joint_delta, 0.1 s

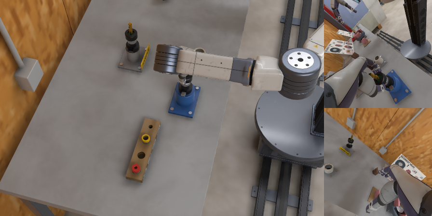R joints 116 16 -89 113 -100 93 -83, 450 37 297, 0 0 -100, 100 0 0, 96, tips 15 -12 123, 21 106 124, 4 106 125, -13 107 122, -28 104 102. L joints 102 66 -109 70 134 -89 -99, 511 435 148, 0 0 -100, 15 99 0, 36, tips 15 -21 124, 24 -71 125, 6 -72 126, -10 -42 56, -22 -42 51. Torso joints 730. Camera 367 1176 1184, 15 -50 -85, -97 -26 -2

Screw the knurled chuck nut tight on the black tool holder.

R501499501501501501502500 L495503508503496499502506t499503500i500495500m500495500r500500500l500501500
